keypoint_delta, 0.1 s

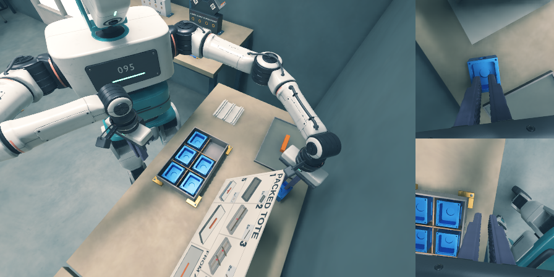R -200 602 332, 0 100 0, -86 0 51, 13. L 308 671 264, 0 100 0, -64 0 77, 13. Base. Camera 1629, 4 83 56, 100 -4 0

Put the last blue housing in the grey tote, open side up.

R500500500500500500500500500 L501518500497500504503500497 B500500500
